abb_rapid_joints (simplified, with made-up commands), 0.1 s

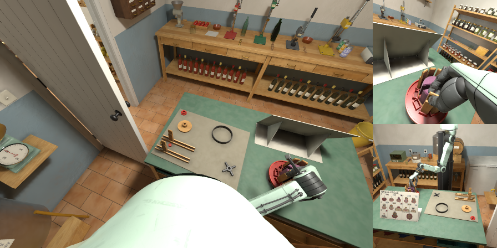R joints 68 12 106 6 -78 16, 351 -519 164, 27 4 -96, 21 -98 2, 3, tips 19 43 148, 31 65 150, 8 66 150, -13 52 68. Torso joints 794. Base. Camera 104 2 895, 59 2 -80, 3 -100 0
MoveAbsJ [68.1,12.4,106.0,6.2,-77.9,15.7], v10, fine, tool0;
g_MoveTo 3.1;
Set_thumb [19.3,43.2,148.3];
Set_index [31.3,64.7,150.0];
Set_middle [7.7,66.1,149.9];
Set_ring [-13.3,52.0,67.8];
Set_torso [793.7];
Set_base [0.0,0.0,0.0];

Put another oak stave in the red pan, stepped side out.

MoveAbsJ [68.1,12.2,105.5,6.3,-77.2,15.6], v40, fine, tool0;
g_MoveTo 0.0;
Set_thumb [22.4,67.9,139.2];
Set_index [27.9,51.1,144.2];
Set_middle [7.4,54.5,144.5];
Set_ring [-13.3,52.0,67.9];
Set_base [-0.1,0.0,0.0];
